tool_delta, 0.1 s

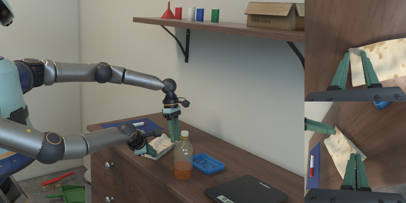R 24 559 1232, 41 62 67, 12 69 -71, 2. L 118 564 1402, 16 97 -17, -59 -4 -80, 28. Camera 581, 1 28 96, 100 -3 0

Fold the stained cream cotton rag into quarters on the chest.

R500500500500500500498 L500499500
